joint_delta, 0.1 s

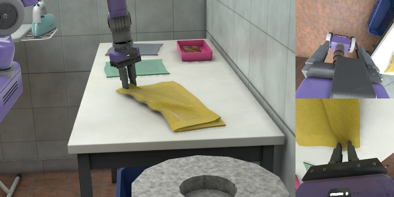R joints 53 45 17 95 -58 34 -28, 402 -487 804, 6 -10 -99, -53 84 -12, 21. L joints -38 38 -13 99 -12 54 35, 429 -13 1015, 0 0 -100, 0 -100 0, 94. Torso joints 242. Camera -1184 -518 1268, 95 -2 -31, -3 -100 -3

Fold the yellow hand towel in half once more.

R467481454543442447578497
